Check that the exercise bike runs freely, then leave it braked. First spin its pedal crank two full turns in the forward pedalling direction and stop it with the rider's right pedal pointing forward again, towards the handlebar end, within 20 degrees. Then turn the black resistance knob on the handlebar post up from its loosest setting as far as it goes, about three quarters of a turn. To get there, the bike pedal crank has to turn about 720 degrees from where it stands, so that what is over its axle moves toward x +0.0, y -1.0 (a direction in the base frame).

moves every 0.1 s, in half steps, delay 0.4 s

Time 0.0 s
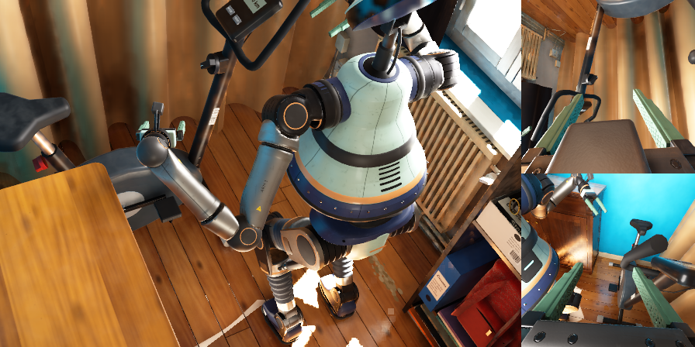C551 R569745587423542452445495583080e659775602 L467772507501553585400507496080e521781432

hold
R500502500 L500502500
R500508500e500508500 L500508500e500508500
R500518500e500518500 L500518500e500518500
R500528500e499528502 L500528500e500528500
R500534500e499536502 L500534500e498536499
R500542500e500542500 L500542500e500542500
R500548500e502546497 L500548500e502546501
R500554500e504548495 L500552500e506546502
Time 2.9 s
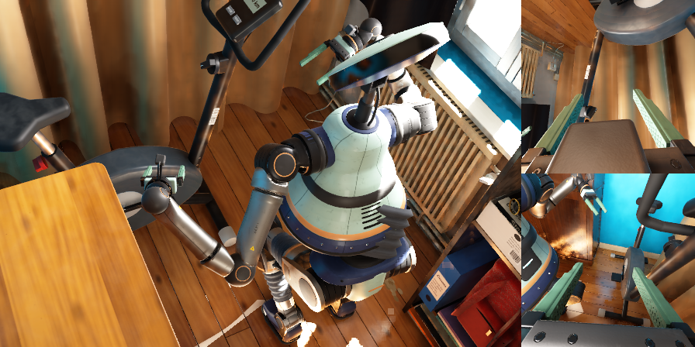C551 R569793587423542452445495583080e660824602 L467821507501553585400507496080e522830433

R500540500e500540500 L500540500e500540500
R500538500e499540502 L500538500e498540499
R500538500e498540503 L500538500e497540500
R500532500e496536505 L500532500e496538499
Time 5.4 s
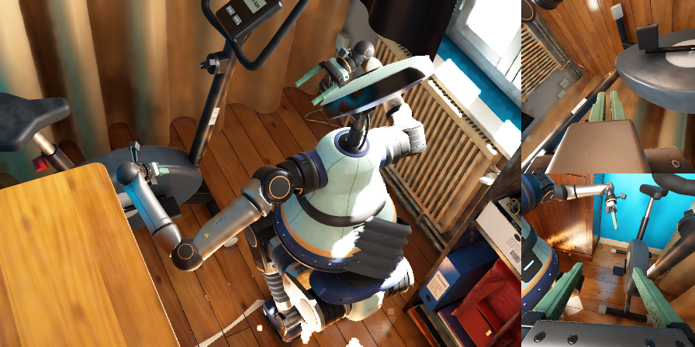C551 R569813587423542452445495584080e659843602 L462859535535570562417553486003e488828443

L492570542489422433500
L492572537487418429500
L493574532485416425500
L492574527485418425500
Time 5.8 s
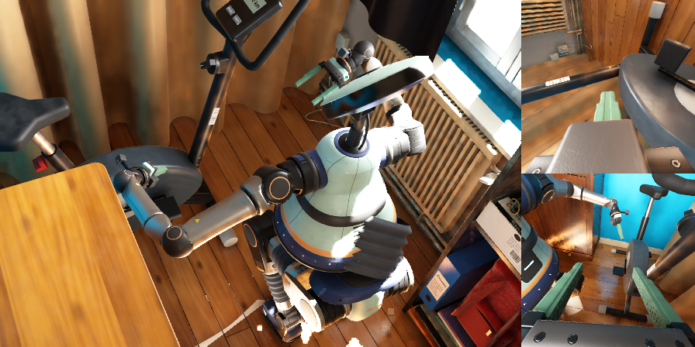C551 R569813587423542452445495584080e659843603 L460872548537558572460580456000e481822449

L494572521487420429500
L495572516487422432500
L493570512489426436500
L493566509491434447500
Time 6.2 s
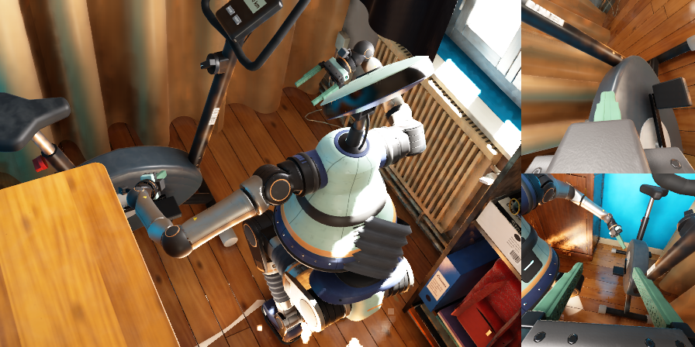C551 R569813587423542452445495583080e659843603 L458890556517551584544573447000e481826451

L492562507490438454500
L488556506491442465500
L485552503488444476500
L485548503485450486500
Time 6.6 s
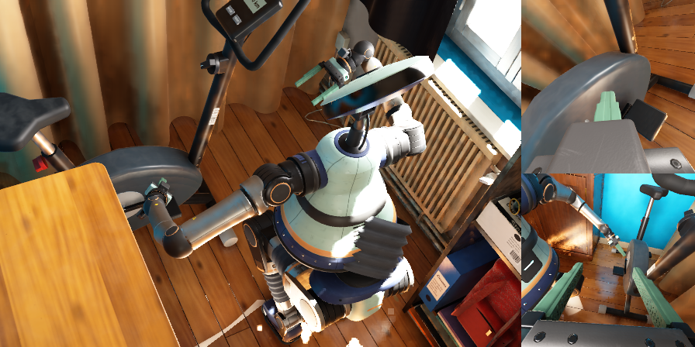C551 R569813587423542452445495583080e659843603 L457905559496554584591536481000e481831454

L482544501484454495500
L484542498480460500500
L485536496478466503500
L488526499479474504500
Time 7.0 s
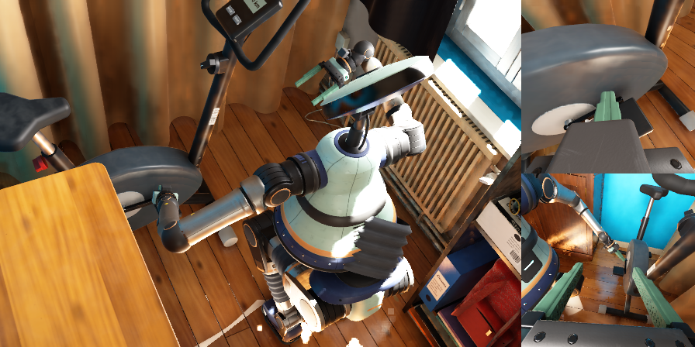C551 R569813587423542452445495583080e659843603 L454916560474563573597517519000e479834461

L491520498483482502500
L494510498490490503500
hold
hold
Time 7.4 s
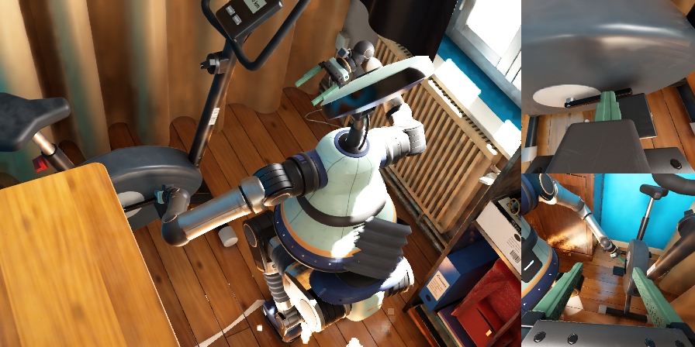C551 R569813587423542452445495583080e659843603 L451924559457572554589522541000e479840469

hold
L495528519499490484500
L489558537499480472500
L483574538501480476500
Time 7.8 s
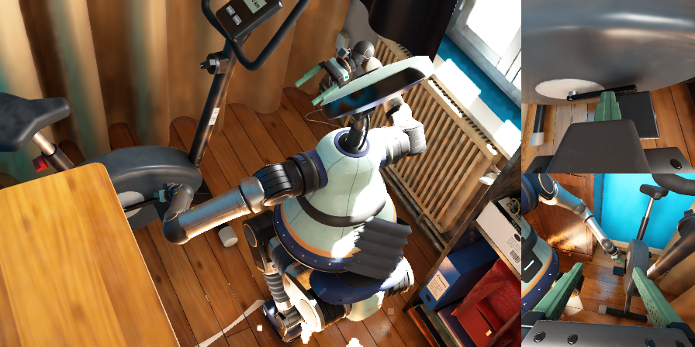C551 R569813587423542452445495583080e659843603 L450925559454574549587524544000e479841470

L478578521504486488500
L457572497501494498500
L434566477494504508500
L423564465482510524500
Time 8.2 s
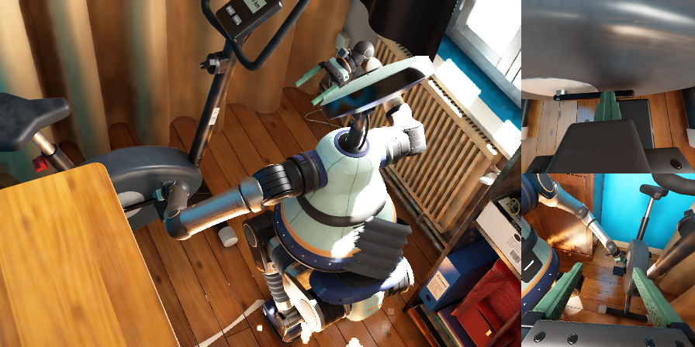C551 R569813587423542452445495583080e659843603 L448934564460580545585513552000e480845476

L432560460474518533500
L430548453464526543500
L417526443455528551500
L409502437446524557500
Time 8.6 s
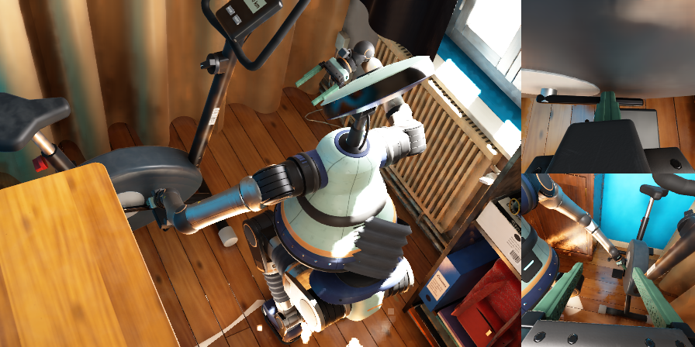C551 R569813587423542452445495584080e659843602 L440948564459580543584514553000e485853486

L408478433443518560500
L410448430446514569500
L418422429456510572500
L442422437477510556500e476488453
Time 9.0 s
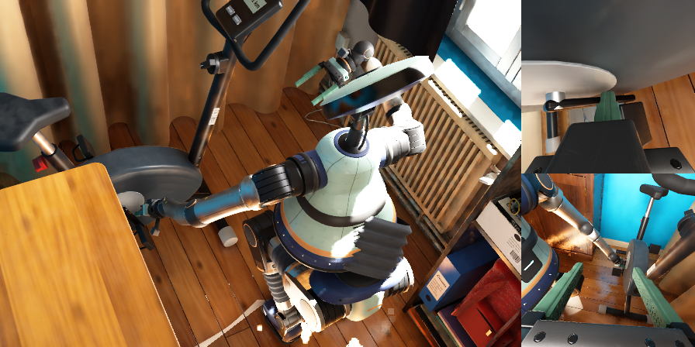C551 R569813587423542452445495583080e659843603 L428959556441575531581555523000e494861500

L468436450497514533500
L505458451511524516500
L539490447515532504500
L526480427512520494500
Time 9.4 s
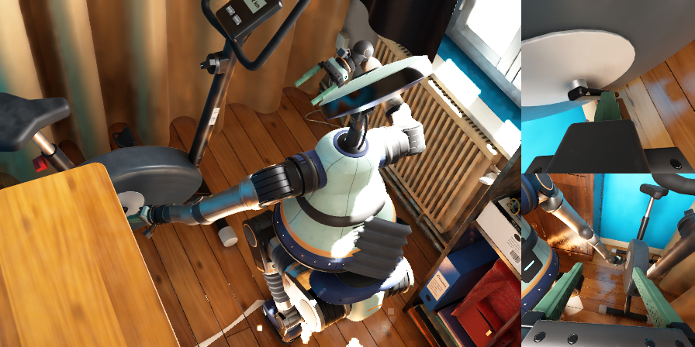C551 R569813587423542452445495583080e659843603 L417951545418553521553585494000e495863500

L511474417505502484500
L494458414498488476500
L483442424495482471500
L481420437496480472500
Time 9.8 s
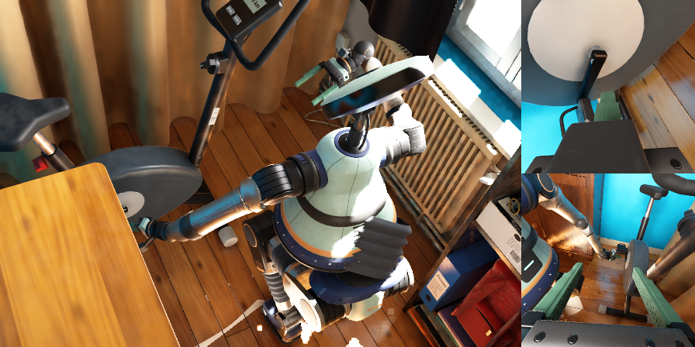C551 R569813587423542452445495583080e659843602 L420945535419546537547588493000e489858484

L486402449500480474500
L493382464504478475500
L500368480507478478500
L508368503513480480500
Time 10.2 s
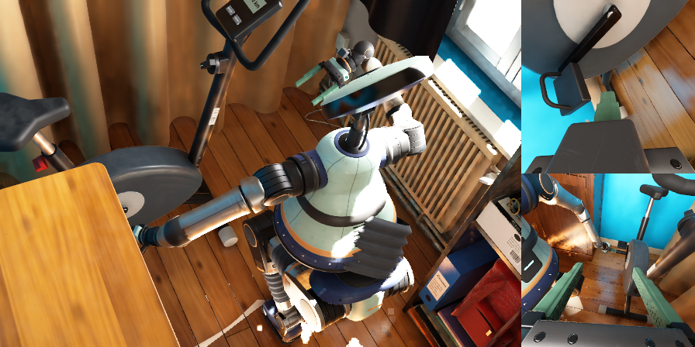C551 R569813587423542452445495583080e659843602 L418933517427562528564577498000e478835465

L512376524520478480500
L512396550524478478500
L507420569528480476500
L500454581528482474500
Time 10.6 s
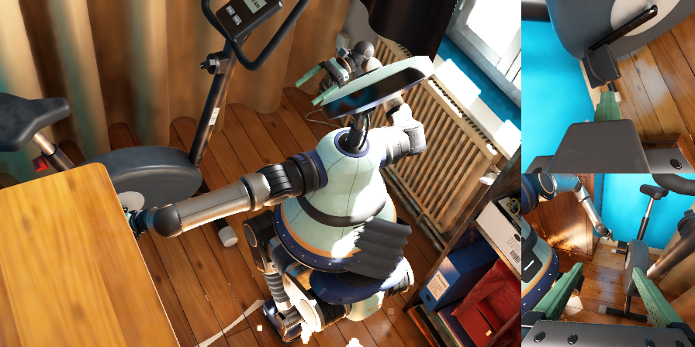C551 R569813587423542452445495583080e659843603 L418906512434572521575565513000e475808457

L496476580525486474500
L498492552516492482500
hold
hold
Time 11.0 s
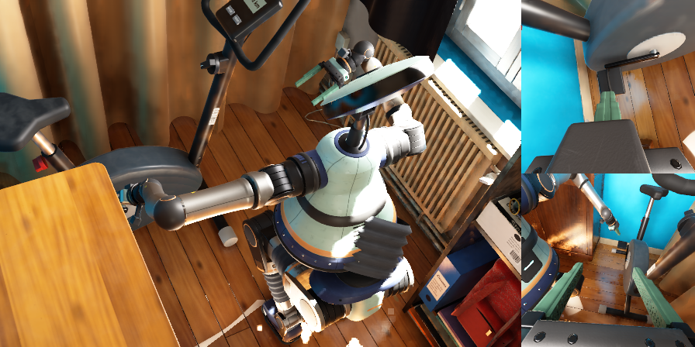C551 R569813587423542452445495583080e659843603 L420889523442577525580549534000e476799455

hold
L497518485500496503500
L493538469502492507500
L492554458504490508500
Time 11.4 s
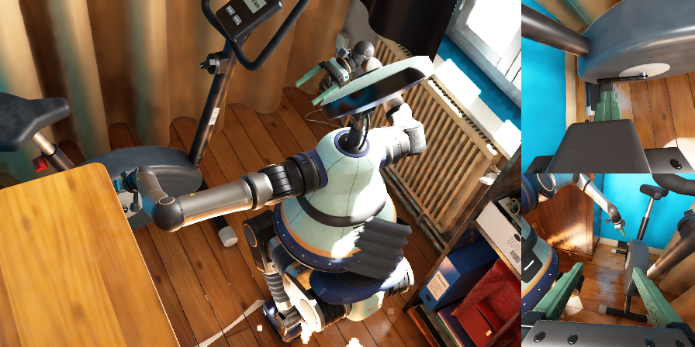C551 R569813587423542452445495583080e659843603 L419888532449580530583537542000e475804457

L487564452504488508500
L483576447504486508500
L479584446505486509500
L474586449506486512500
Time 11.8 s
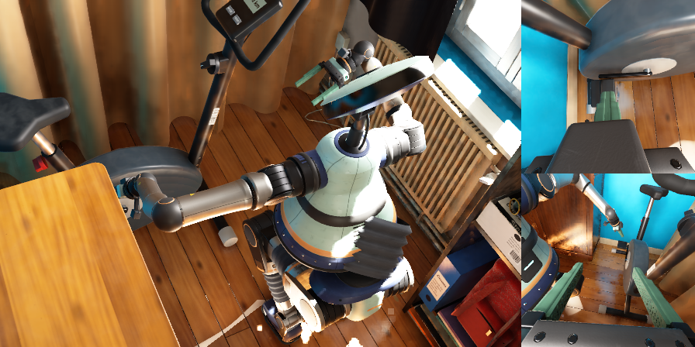C551 R569813587423542452445495583080e659843603 L418895526444578529579540546000e475805457

L472588455506488512500
L468584463507490513500
L466580469509492515500e513582523
L466572479507496513500
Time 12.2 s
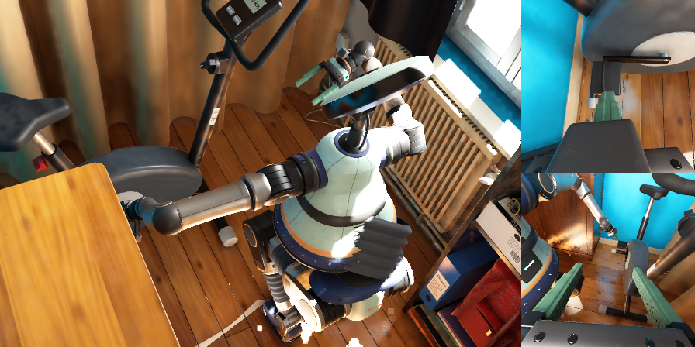C551 R569813587423542452445495583080e659843603 L414910516437573526572542555000e474811458

L465562490504498511500
L463552499500498510500
L461540511497500510500
L463524522493504509500
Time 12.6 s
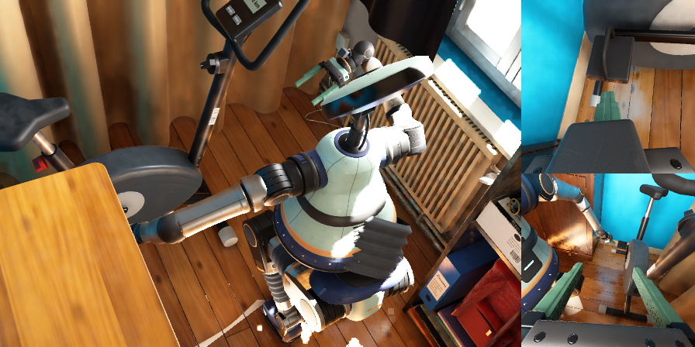C551 R569813587423542452445495583080e659843603 L407928509429565525564546562000e476828462

L465508531485508509500
L470490535481510508500
L480476532477514507500
L495470514475522509500
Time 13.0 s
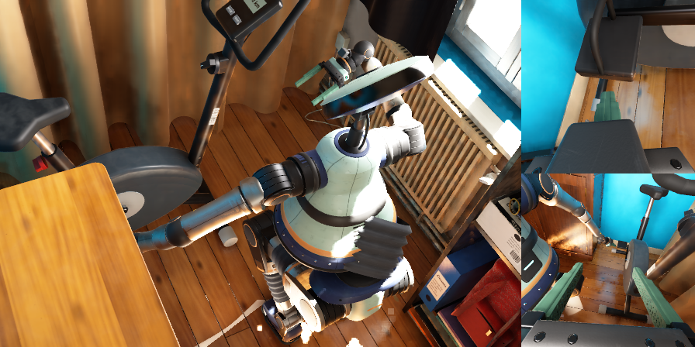C551 R569813587423542452445495583080e659843602 L398939510424560525561552560000e482847473

L503458510477528510500
L511444511479532511500
L521436516480534512500
L536430525483534512500
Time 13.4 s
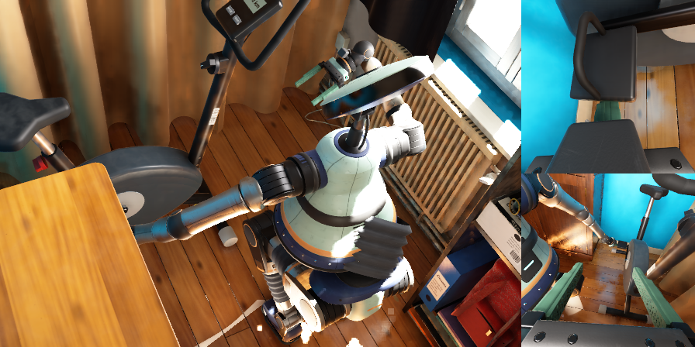C551 R569813587423542452445495583080e659843603 L395937514424560524564564543000e480846476

L549432538485530509500
L565438556489522504500
L572446566493512499500
L562456551501502488500
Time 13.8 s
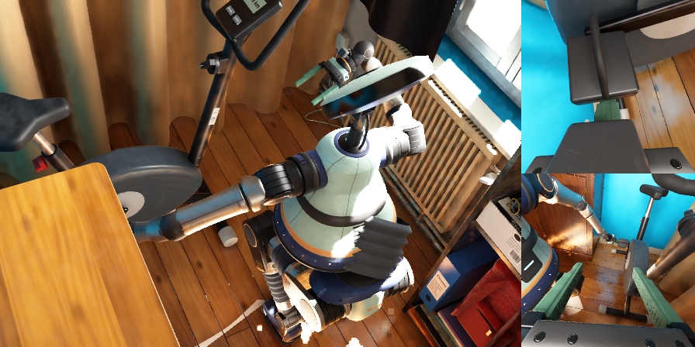C551 R569813587423542452445495583080e659843602 L399926516425558531565573520000e477836470

L543462523510490477500
L520468488512478469500
L514474460511472463500
L506478454511472466500
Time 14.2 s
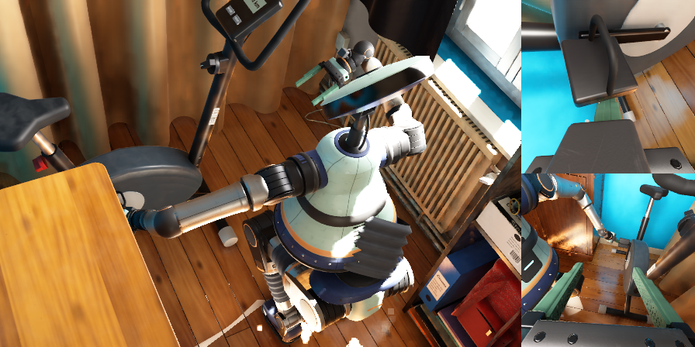C551 R569813587423542452445495583080e659843602 L413914524428560535566575505000e474823463

L502484458511476470500
L501490476506486482500
L499496492502494494500
hold
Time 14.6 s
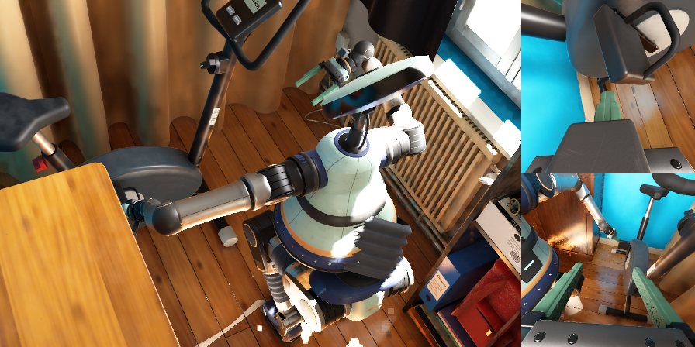C551 R569813587423542452445495583080e659843602 L418907519440574530580555526000e474810458

hold
L488502519503498492500
L477504543509496485500
L471506561512496481500
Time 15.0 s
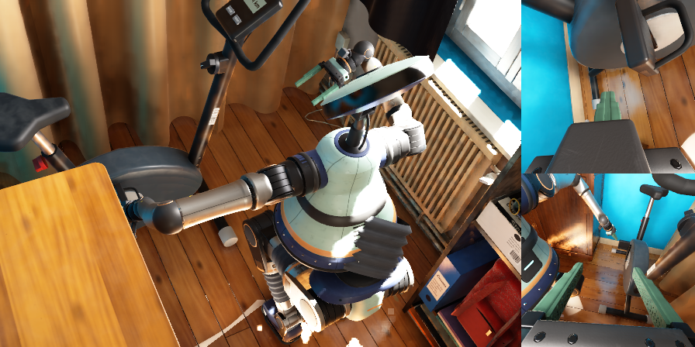C551 R569813587423542452445495583080e659843602 L418906516444578528582547532000e475807457

L470508568510496480500
L472512575509496482500
L476516573506496482500
L483518568505496481500
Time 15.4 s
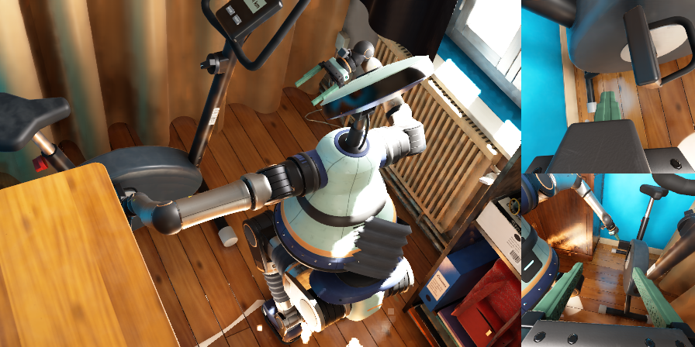C551 R569813587423542452445495583080e659843602 L414907522449580531584540536000e474810458

L492520559505498481500e495538562
L502520547504500482500
L507520536502504484500
L520524523501510486500
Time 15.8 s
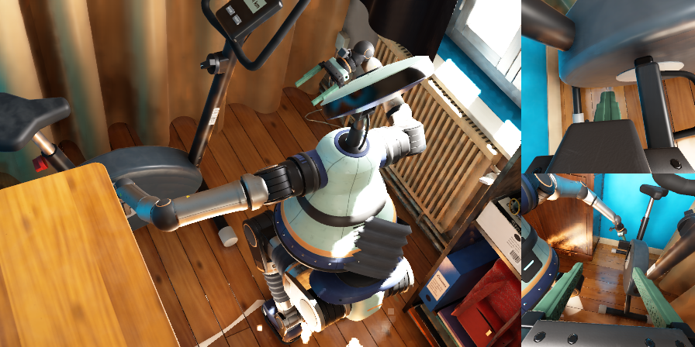C551 R569813587423542452445495583080e659843603 L408910537460585534588525541000e472821468

L532520517501514488500
L550496524503518487500
L570480537505518486500
L601508559506512489500
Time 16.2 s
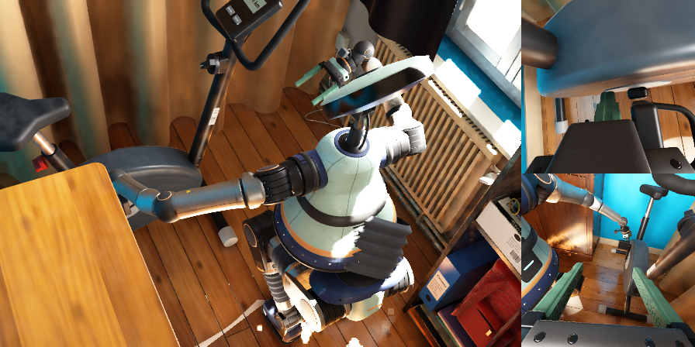C551 R569813587423542452445495583080e659843602 L410915547474589537592511538000e472830481

L621554569
L605618564496502502500
L568666546489500511500
L529670515490494523500
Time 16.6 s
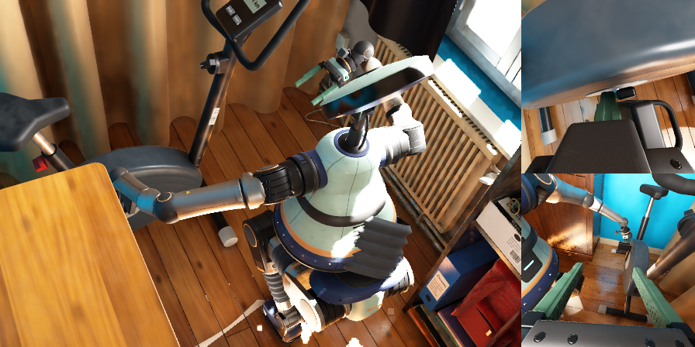C551 R569813587423542452445495583080e659843602 L422914553484590541596503529000e472829479

L490494503502498501514
L504492505501500498505
hold
L500500500
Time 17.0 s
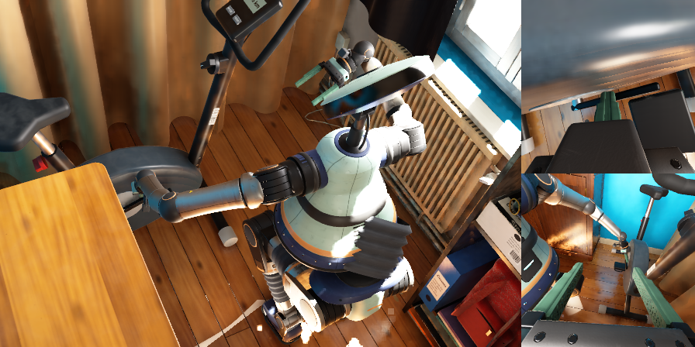C551 R569814587423542452445495583080e659843602 L435930561483591538596505528000e475837485

hold
hold
hold
hold
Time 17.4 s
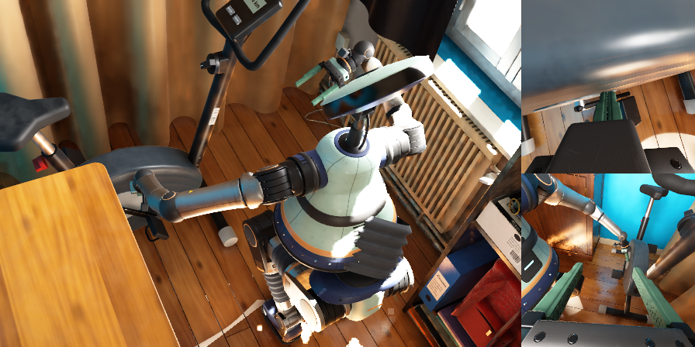C551 R569813587423542452445495583080e659843602 L436929562484591539596505528000e475837486

hold
L508512496499498504500
L516526492495494509500
L510546490493490512500
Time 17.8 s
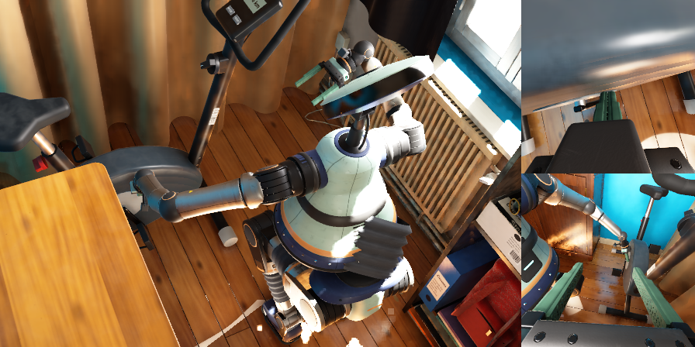C551 R569813587423542452445495583080e659843602 L436929562484591539596505528000e475837486

L498564486489488514500
L485580483490486520500
L475584483492488524500
L471578482495490526500
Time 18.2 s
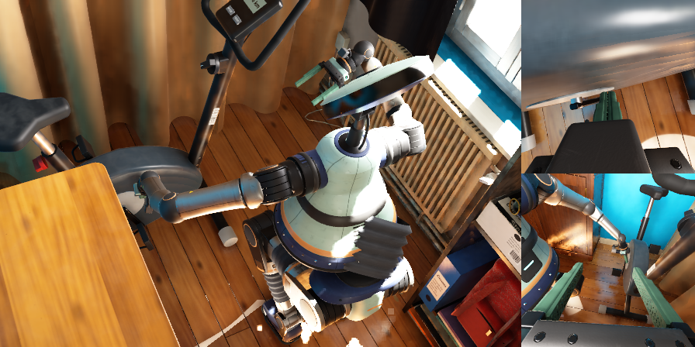C551 R569813587423542452445495583080e659843602 L438935561477591536594511532000e476839486

L471564485496490528500
L480544490500490526500
L485524496504488521500
L484518495507486513500
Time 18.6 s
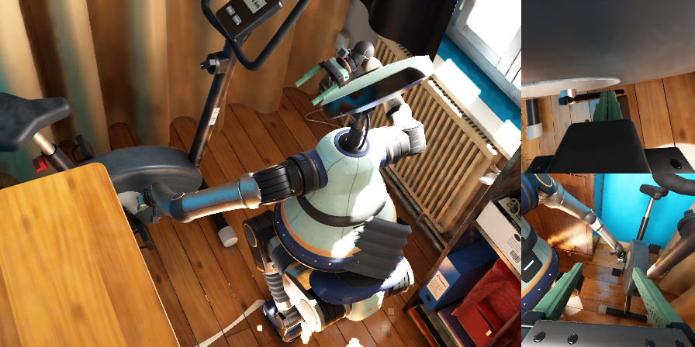C551 R569813587423542452445495583080e659843602 L434950557462588528589526539000e481848493

L482512494512484507500
L479510491516480505500
L474510488518478504500
L469506481520482500500
